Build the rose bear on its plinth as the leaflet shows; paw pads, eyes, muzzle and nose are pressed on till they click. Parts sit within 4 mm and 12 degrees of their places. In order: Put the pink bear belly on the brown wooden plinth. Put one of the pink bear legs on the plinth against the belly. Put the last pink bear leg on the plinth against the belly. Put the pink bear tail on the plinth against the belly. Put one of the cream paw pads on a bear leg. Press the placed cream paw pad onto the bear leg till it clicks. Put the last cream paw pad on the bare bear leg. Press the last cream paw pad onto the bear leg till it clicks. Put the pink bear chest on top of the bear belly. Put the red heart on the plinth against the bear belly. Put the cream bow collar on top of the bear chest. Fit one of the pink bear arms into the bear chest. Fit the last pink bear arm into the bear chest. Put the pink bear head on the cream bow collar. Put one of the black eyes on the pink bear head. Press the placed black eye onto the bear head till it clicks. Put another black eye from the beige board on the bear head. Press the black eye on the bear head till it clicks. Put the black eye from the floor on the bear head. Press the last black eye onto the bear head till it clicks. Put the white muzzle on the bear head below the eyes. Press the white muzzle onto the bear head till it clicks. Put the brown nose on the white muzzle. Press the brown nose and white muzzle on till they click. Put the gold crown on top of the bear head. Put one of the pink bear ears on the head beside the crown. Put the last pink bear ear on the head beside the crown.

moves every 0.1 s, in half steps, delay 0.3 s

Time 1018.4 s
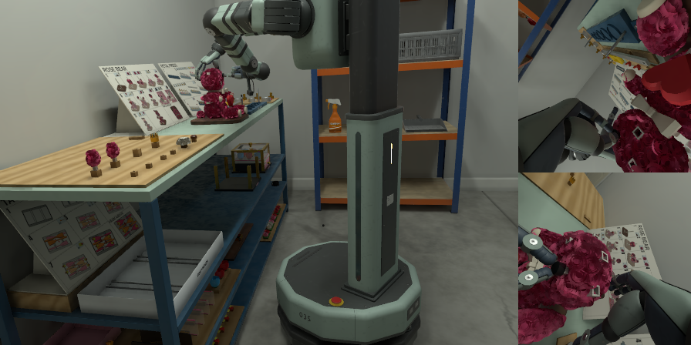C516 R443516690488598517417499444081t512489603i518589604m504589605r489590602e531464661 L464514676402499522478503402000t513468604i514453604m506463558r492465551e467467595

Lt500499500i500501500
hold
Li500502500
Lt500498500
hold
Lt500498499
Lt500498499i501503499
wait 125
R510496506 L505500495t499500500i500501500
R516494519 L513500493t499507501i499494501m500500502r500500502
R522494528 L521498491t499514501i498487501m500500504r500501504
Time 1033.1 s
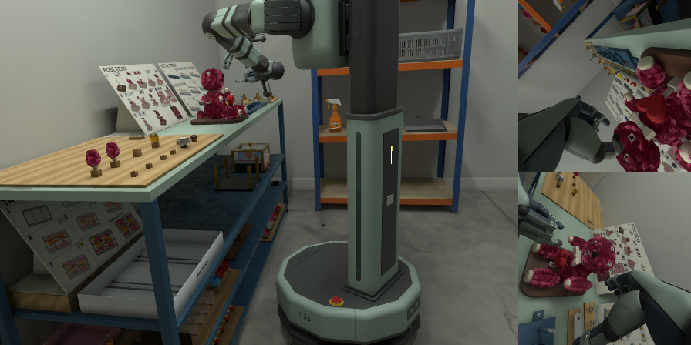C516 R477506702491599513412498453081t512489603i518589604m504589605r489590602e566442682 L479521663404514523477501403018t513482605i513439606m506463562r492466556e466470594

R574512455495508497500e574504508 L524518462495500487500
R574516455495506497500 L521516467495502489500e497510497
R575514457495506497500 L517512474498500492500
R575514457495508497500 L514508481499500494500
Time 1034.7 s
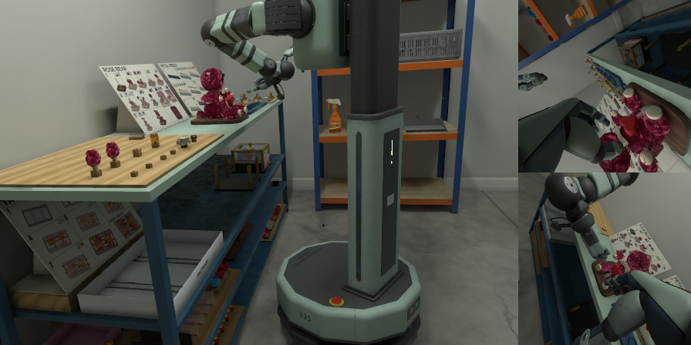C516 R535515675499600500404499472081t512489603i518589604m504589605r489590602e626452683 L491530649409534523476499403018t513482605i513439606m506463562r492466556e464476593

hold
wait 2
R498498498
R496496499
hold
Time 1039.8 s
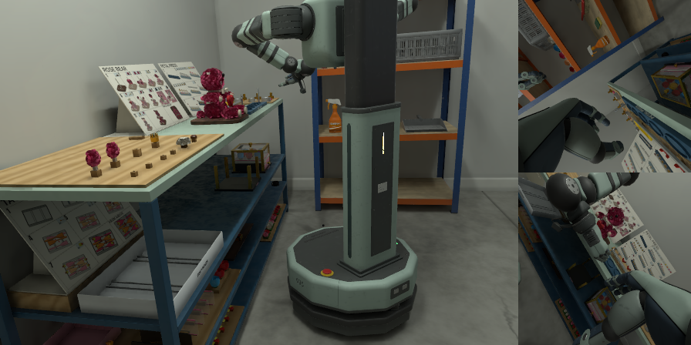C516 R581515721500600500400500502081t512489603i518589604m504589605r489590602e666453701 L530530709419534548449499414018t513482605i513439606m506463562r492466556e487476657

B534442435
B533444437
B531447440
B529451445
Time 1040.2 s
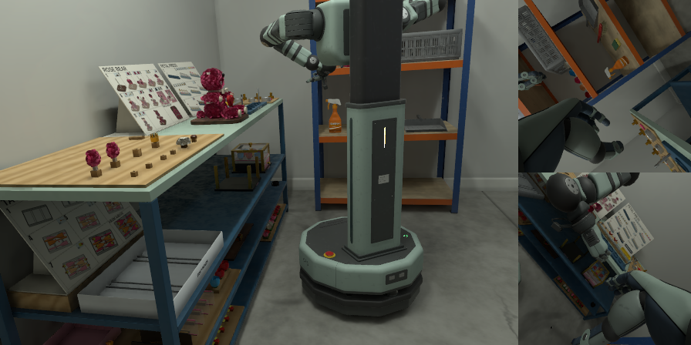C516 R620515745499600500402499522081t512489603i518589604m504589605r489590602e699453707 L568530743431534564432499426018t513482605i513439606m506463562r492466556e515476701

B527455450
B524461456
B520467462
B516474469
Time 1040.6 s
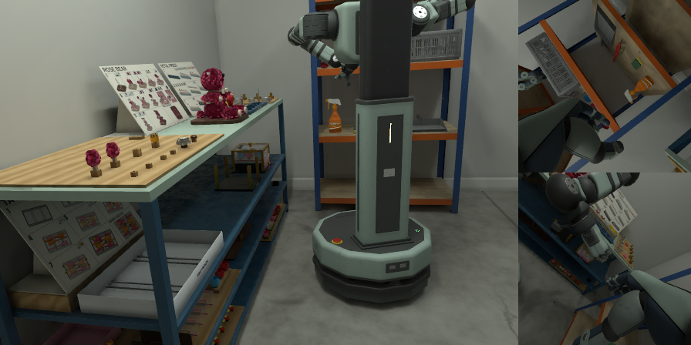C516 R658515758499600500408499539081t512489603i518589604m504589605r489590602e730453707 L607530766443534575420499440018t513482605i513439606m506463562r492466556e547475735

B512480477
B508488486
B504495495
hold
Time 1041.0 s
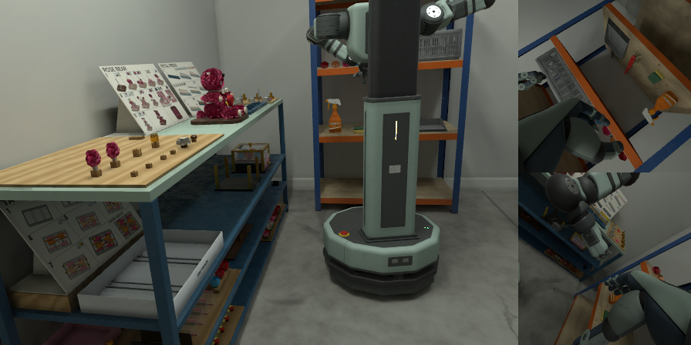C516 R682515762499600500413499549081t512489603i518589604m504589605r489590602e750452704 L632530776452534581414499449018t513482605i513439606m506463562r492466556e572475754

hold
hold
hold
hold
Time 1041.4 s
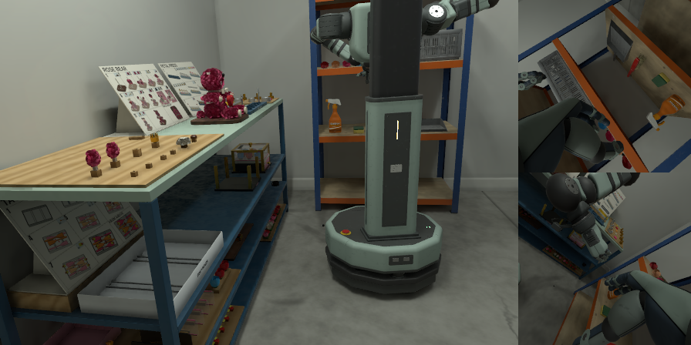C516 R685515763500600500414499551081t512489603i518589604m504589605r489590602e754452703 L635530777453534582413499450018t513482605i513439606m506463562r492466556e577475758

hold
hold
hold
hold
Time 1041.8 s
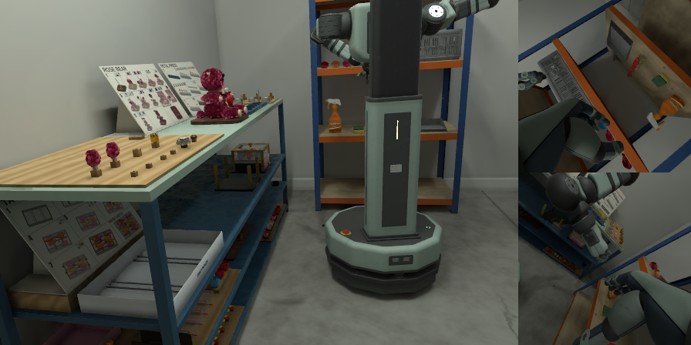C516 R686515763499600500414499551081t512489603i518589604m504589605r489590602e754453703 L636530777453534582413499450018t513482605i513439606m506463562r492466556e577476758

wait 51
R500502498 L500502498
R500508498e500510502 L500508498e498512500
R498516498e498518502 L498516498e498520500
R498522498e498522502 L498522498e498526500
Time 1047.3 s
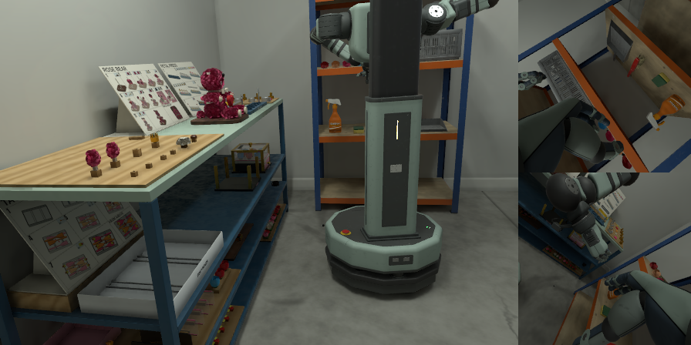C516 R686515763500600500414499551081t512489603i518589604m504589605r489590602e754453703 L635530777453534582413499450018t513482605i513439606m506463562r492466556e577476758

R498526498e498528500 L498526498e498532500
R498532498e500534500 L498534498e498536500
R497538497e500540502 L497540497e498542500
R500544498e500540502 L498544498e500542500
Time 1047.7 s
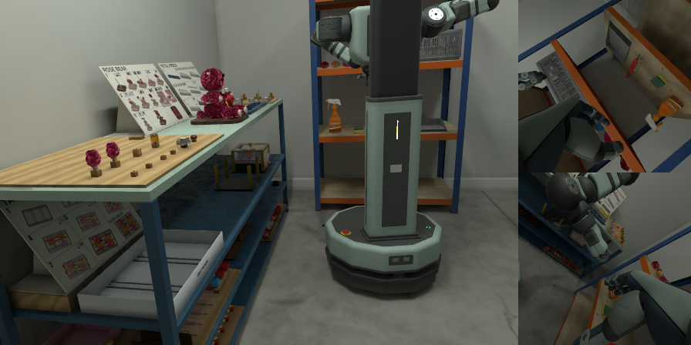C516 R686519763500600500414499551081t512489603i518589604m504589605r489590602e754456703 L636534777453534582413499450018t513482605i513439606m506463562r492466556e577479758

R500550498e499542504 L498550498e504544499
R498546498e499540504 L500546498e504544499
R498538498e498540502 L500538498e498542500
R497538497e500540500 L498538498e498542500
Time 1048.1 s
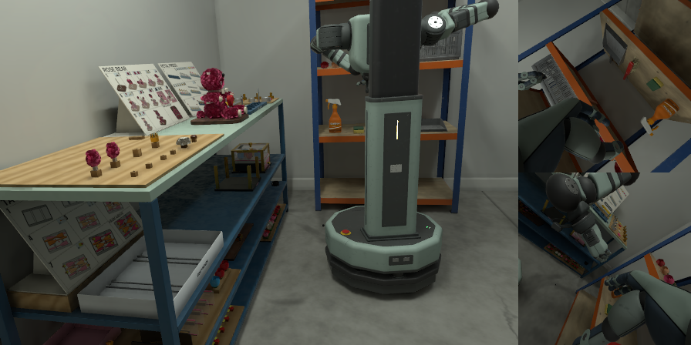C516 R686528763499600500414499551081t512489603i518589604m504589605r489590602e754465703 L635543777453534582413499450018t513482605i513439606m506463562r492466556e577488758

R497538497e500540500 L498540498e498544500
R498538498e498540502 L498540498e498544500
R500542498e498542502 L498542498e498544500
R500540498e500542502 L498540498e498544500
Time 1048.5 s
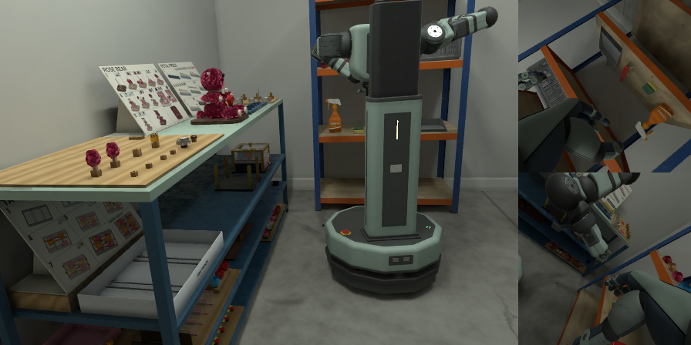C516 R686538763500600500414499551081t512489603i518589604m504589605r489590602e754474704 L635553777453534582413499450018t513482605i513439606m506463562r492466556e578497758

R498540498e500540502 L498540498e498542500
R498538498e498538502 L498538498e498542500
R498540498e498540502 L500540498e500544500
R500542498e500542502 L500542498e500546500
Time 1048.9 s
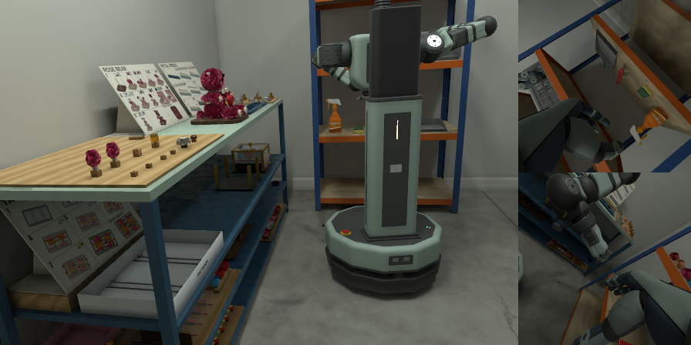C516 R686547763500600500414499551081t512489603i518589604m504589605r489590602e754483704 L635562777453534582413499450018t513482605i513439606m506463562r492466556e578506758

R500536498e500540500 L498538498e498542500
R498536498e500540500 L498538498e498542500
R498542498e498542502 L498542498e498546500
R498546498e500544502 L498544498e500546500
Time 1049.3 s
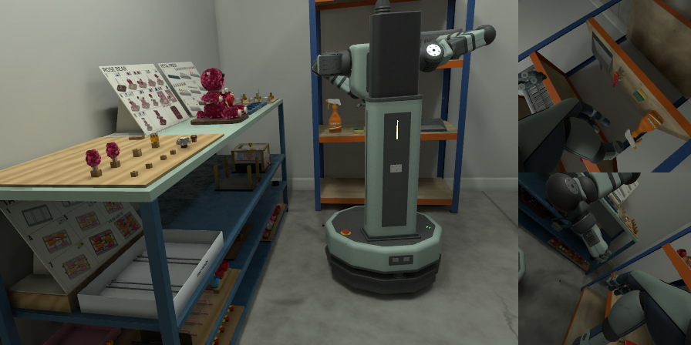C516 R686557763500600500414499551081t512489603i518589604m504589605r489590602e754493704 L636571777453534582413499450018t513482605i513439606m506463562r492466556e578516758

R500544498e500544502 L500544498e500546500
R500536498e500540500 L500538498e498542500
R498538498e500540502 L498538498e498542500
R498540498e498540502 L498538498e498542500
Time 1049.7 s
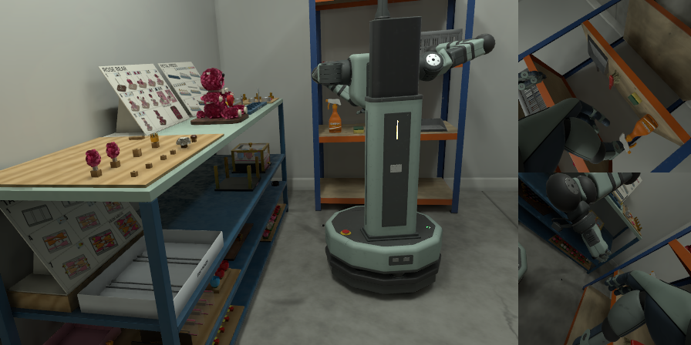C516 R686566763500600500414499551081t512489603i518589604m504589605r489590602e754502704 L635581777453534582413499450018t513482605i513439606m506463562r492466556e578525758

R500540498e500540500 L498542498e498544500
R500538498e500540500 L500540498e498544500
R498540498e500540502 L500540498e500542500
R498538498e498538502 L498538498e498540500
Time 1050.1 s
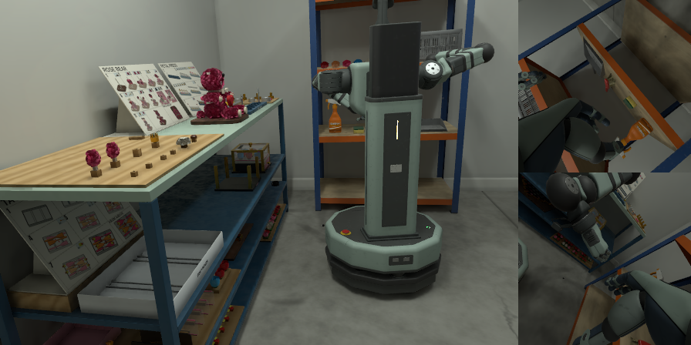C516 R686575763500600500414499551081t512489603i518589604m504589605r489590602e754511704 L635590777453534582413499450018t513482605i513439606m506463562r492466556e578534758

R498538498e500540500 L498538498e498542500
R498542498e500542502 L500542498e500544500
R500538498e500540502 L500540498e500542500
R500532498e500536500 L500534498e498538500
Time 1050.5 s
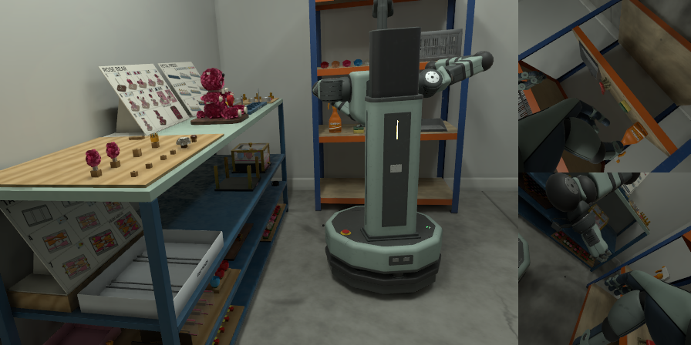C516 R686584763500600500414499551081t512489603i518589604m504589605r489590602e754520704 L635599777453534582413499450018t513482605i513439606m506463562r492466556e578543758

R500532498e500534500 L498532498e498538500
R498538498e498538500 L498536498e498540500
R498542498e498542502 L498542500e500544500
R500542498e500544502 L500544500e498546500
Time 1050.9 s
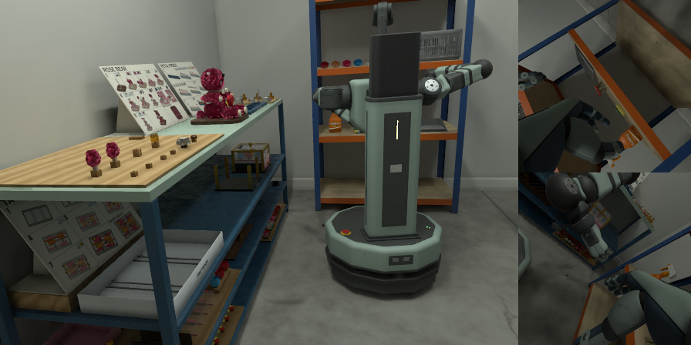C516 R686593763499600500414499551081t512489603i518589604m504589605r489590602e754529704 L636608777453534582413499450018t513482605i513439606m506463562r492466556e578552758

R500536498e500538502 L500538498e500540500
R500532498e498534500 L498532498e500534500
R498534498e498536500 L498534498e498540500
R498536498e498540500 L500536498e494544499
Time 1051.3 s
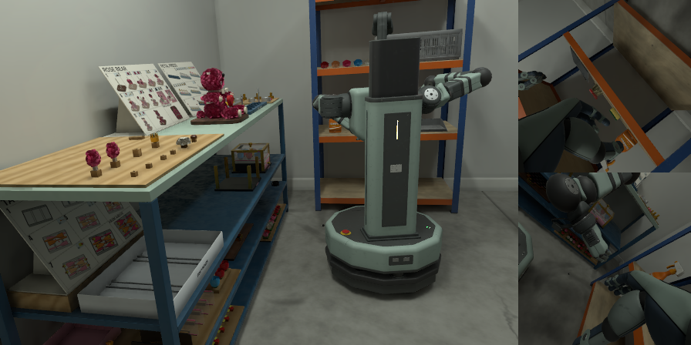C516 R686602763500600500414499551081t512489603i518589604m504589605r489590602e754539704 L635617777453534582413499450018t513482605i513439606m506463562r492466556e578562758

R500532498e500538500 L500532498e494542499
R500524498e500532500 L498524498e496534501
R498518498e498522500 L498518498e498524500
R498512500e498514502 L500512500e500516500
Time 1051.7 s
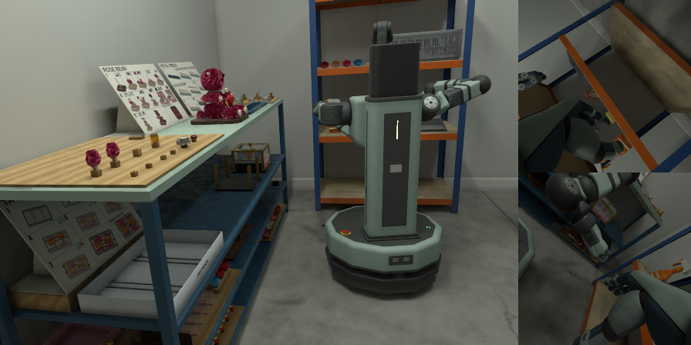C516 R686610763500600500414499551081t512489603i518589604m504589605r489590602e754547703 L635625777453534582413499450018t513482605i513439606m506463562r492466556e577570758

R500506498 L500506500e500508500
R500502498
hold
hold
